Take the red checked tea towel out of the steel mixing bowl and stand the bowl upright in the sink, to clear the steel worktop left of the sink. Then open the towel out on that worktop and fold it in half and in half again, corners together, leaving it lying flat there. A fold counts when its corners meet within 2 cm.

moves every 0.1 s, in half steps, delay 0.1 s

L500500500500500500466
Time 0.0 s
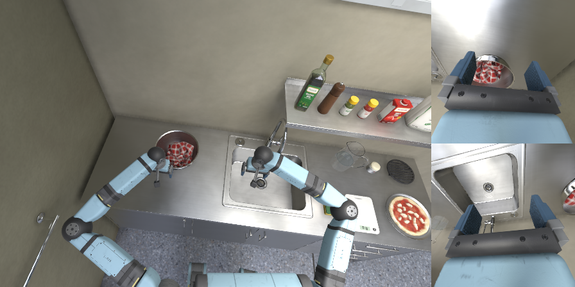C558 R564753364500600500401500511094e649729317 L453775371500600500401500511094e387744296

L503504512
L509510531504500500500
L518518556506500499500
L525524577506500499500
L528526590508500499500e546496556
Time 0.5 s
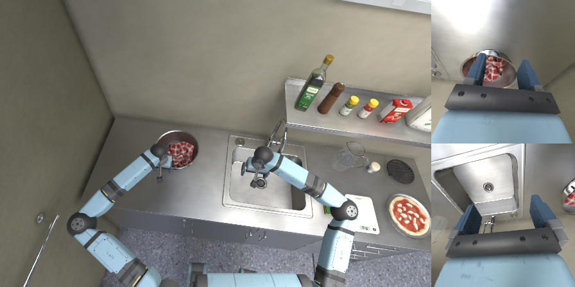C558 R564753364500600500401500511094e649729317 L455778380501600503401500511060e391744301

L529528596510500499500e550498556
L529528598512500499500e554502556
L527530598512500499500e556506555
L528530594510500499500e558508553
L528528592510500499500e561510551
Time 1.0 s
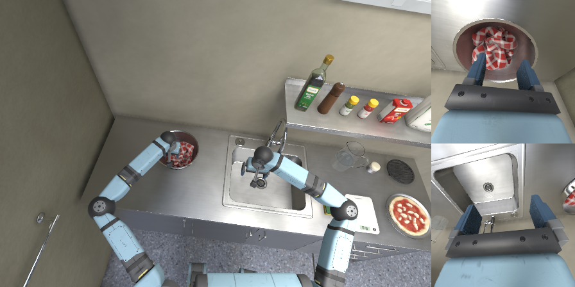C558 R564753365500600500401500511094e649729317 L464787409502599512401500511060e408745319

L523524577508500499500
L518516556506500499500
L510510533506500501500
L502502514
hold
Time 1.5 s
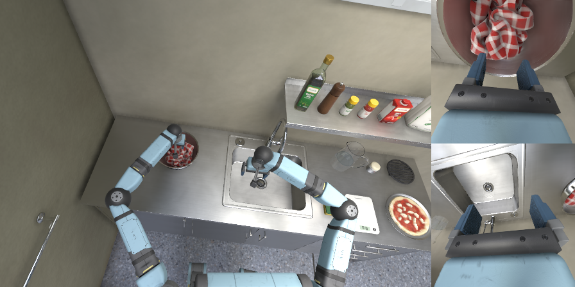C558 R564753365500600500401500511094e649729317 L468791422502599517401500511060e418747327

hold
L500504500
L502518504
L503536508
L505558513
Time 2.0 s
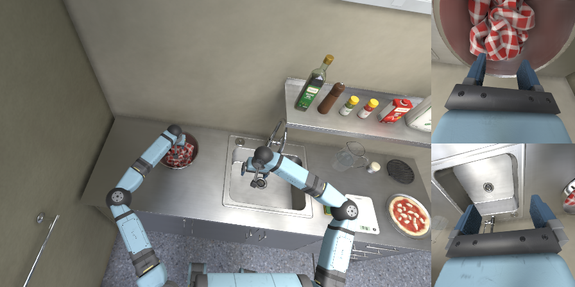C558 R564753364500600500401500511094e649729317 L468795423502598517401500511060e419749328

L506574515e513530512
L506578515e515530512
L505572513e515530512
L503560510e513526510
L501548508e509518505
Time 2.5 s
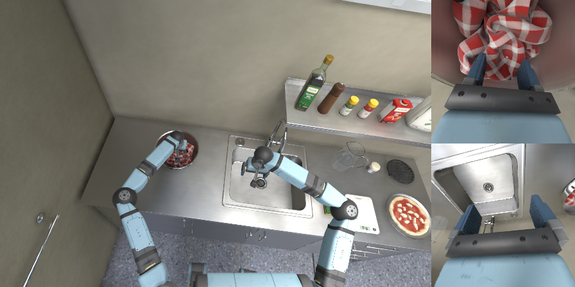C558 R564753365500600500401500511094e649729317 L470813426502599517401500511060e422756330

L501540506
L502534504
L502520502
hold
hold
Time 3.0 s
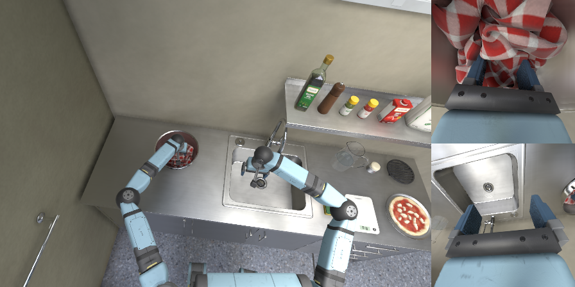C558 R564753364500600500401500511094e649730317 L470821428502598517401500511060e424760332

L500502500500500500490
L500502500500500500490
L500502500500500500490
L498500500500500500490
L500500500500500500490
L500500500500500500490
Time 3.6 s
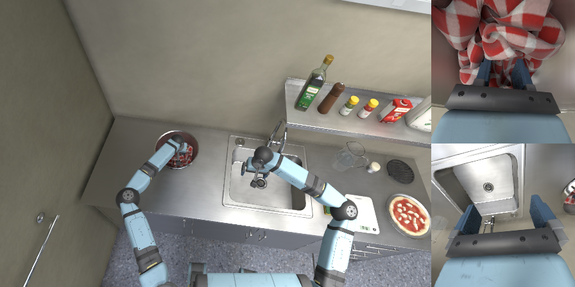C558 R564753364500600500401500511094e649730317 L470821428502598517401500511040e424760332

L500500500500500500490
L500500500500500500490
L500500500500500500490
L500502500500500500490
L500502500500500500490
